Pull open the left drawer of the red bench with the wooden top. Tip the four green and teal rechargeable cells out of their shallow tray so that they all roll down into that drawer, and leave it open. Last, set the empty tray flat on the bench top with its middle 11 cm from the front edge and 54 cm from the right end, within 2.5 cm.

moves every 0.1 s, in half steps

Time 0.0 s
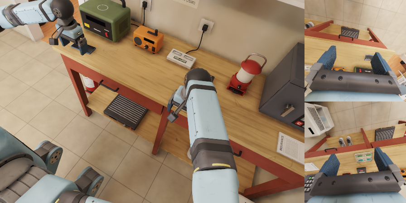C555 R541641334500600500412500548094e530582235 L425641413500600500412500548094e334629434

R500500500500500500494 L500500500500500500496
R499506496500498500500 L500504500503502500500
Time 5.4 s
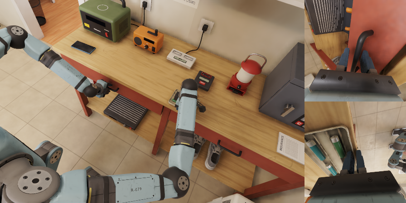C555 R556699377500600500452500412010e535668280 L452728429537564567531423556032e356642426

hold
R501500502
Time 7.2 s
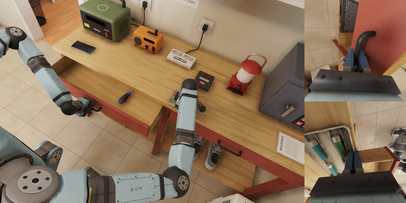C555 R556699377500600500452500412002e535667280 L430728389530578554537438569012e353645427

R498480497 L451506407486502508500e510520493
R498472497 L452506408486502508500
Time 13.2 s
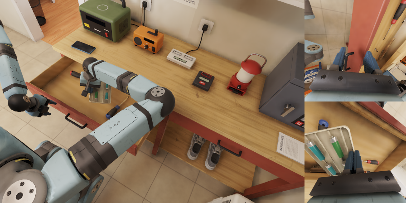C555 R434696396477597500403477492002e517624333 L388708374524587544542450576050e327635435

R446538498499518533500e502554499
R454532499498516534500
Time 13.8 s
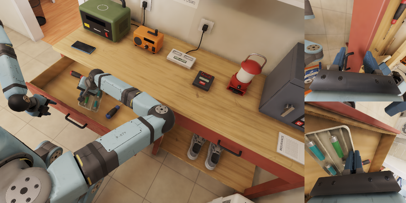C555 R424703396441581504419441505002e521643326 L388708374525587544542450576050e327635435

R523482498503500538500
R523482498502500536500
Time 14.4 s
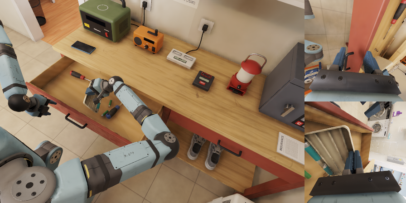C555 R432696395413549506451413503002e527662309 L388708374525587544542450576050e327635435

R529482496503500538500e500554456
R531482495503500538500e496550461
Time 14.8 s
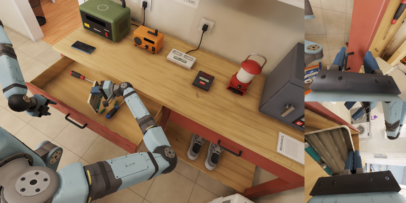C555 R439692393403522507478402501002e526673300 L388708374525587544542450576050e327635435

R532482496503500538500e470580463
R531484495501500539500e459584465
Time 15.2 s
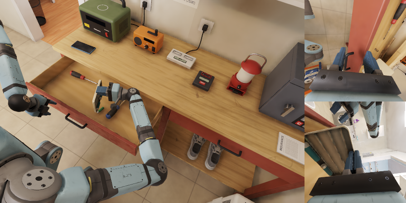C555 R447689392400493507507400499002e518690292 L388708374525587544542450576050e327635435

R529490496501500534500e453562480
R523492498502500526500e462546486
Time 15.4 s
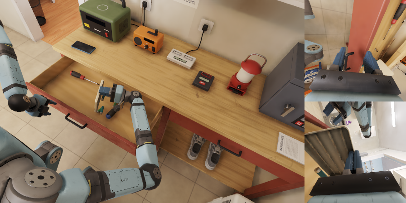C555 R450687392402480507520402499002e513697290 L388708374525587544542450576050e327635435

R513494498502500516500e474530492
R506498498502500509500
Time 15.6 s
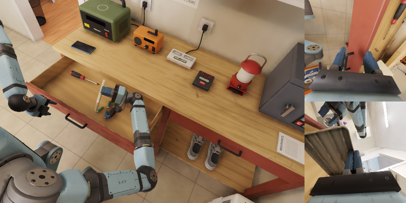C555 R452687391404474507526403498002e510700289 L388708374524587544542450576050e327635435

hold
hold
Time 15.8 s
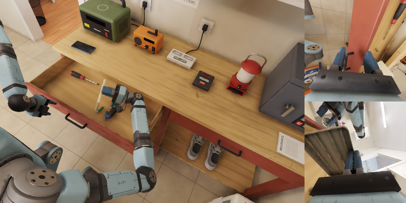C555 R453686391404473507527404497002e510701289 L388708374525586544542450576050e327635435

hold
hold
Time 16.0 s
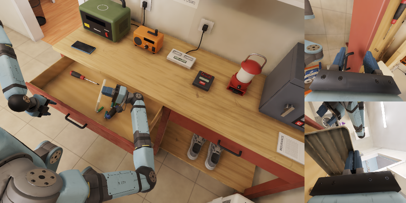C555 R453686391404473507527404497002e510701289 L388708374525586544542450576050e327635435

R490496500496498495500 L501500502
R484486499496500488500e503498500
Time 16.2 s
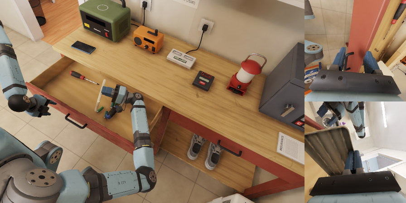C555 R452686391404474507526403498002e510701289 L388708374524587544542450576050e327635435

R484476499499500478500e507492500
R481474494499500471500e521476505
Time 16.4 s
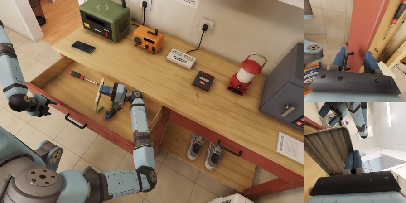C555 R450684391402482507518402499002e511700289 L388708374524587544542450576050e327635435

R478476494497500465500
R479482495495500464500
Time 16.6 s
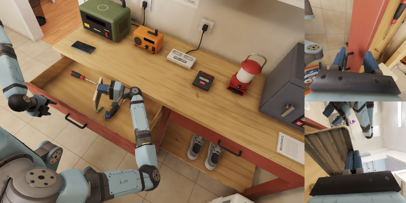C555 R447681390400495507505400500002e515696290 L388708374524587544542450576050e327635435

R479486495495500464500
R478488494498500464500
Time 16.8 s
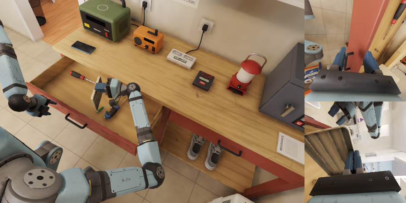C555 R445679390401509507491400502002e518691291 L388708374525587544542450576050e327635435

R479490495498500464500
R482494496497500462500
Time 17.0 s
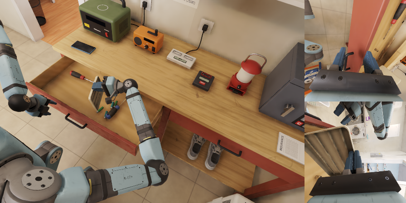C555 R443678389403522507478403502002e521686293 L388708374524587544542450576050e327635435

R494496495497498462500
R510496490498496464500
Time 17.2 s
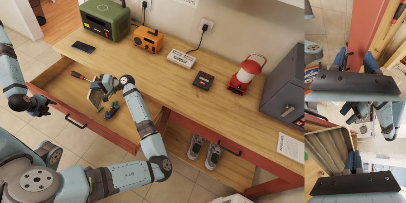C555 R442678389407536507464407503002e524680296 L388708374525587544542450576050e327635435

R541500488501492464500e530444503
R568502485502490466500e533444491
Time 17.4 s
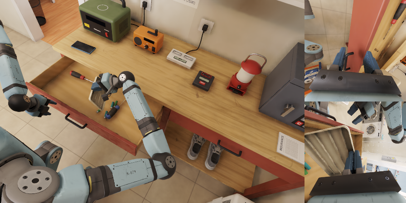C555 R445678387413548504452413502002e527674296 L388708374525587544542450576050e327635435

R590500484503488468500e531448485
R597500483505486466500e529450481
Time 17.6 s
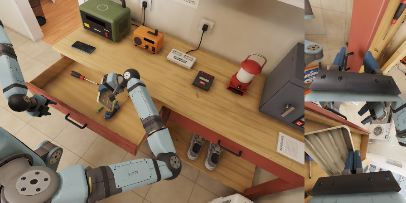C555 R455678386419559501441419499002e531669294 L388708374525587544542450576050e327635435

R599498482504486465500
R600498481502486466500
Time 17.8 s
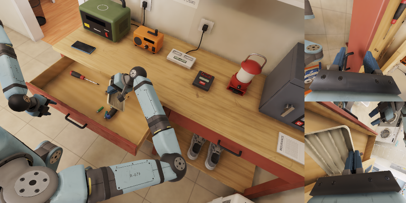C555 R466678383428569498431428494002e534663292 L388708374525587544542450576050e327635435

R601498482502486466500
R601498482504486465500e522448479
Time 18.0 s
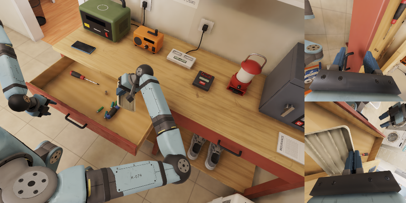C555 R477678381437578496423437490002e536659289 L388708374525587544542450576050e327635435

R601496482504484465500e522444479
R601496482505486466500e518454477
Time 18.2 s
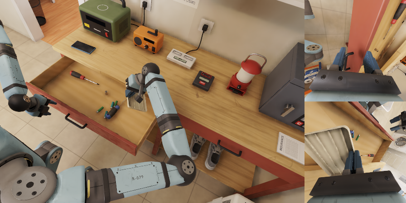C555 R488677379448585494416448484002e538653287 L388708374525587544542450576050e327635435

R603496484505486466500
R603498484503484468500
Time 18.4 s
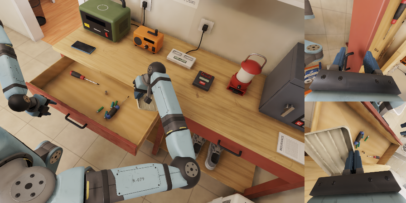C555 R500677377460591493411459479002e540649284 L388708374525587544542450576050e327635435

R603502484504482472500
R603506484506480478500
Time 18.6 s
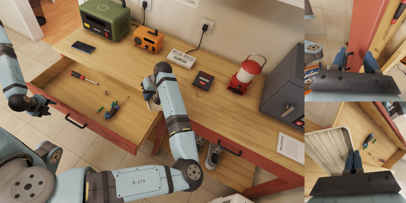C555 R511677375470595492409469473002e541646281 L388708374525587544542450576050e327635435

R604512483507476485500
R607516483506474491500
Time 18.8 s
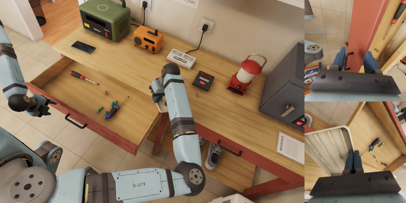C555 R523678373477597492410475464002e542645278 L388708374525587544542450576050e327635435

R605516484506474491500e505490476
R605516484506474491500e505486479
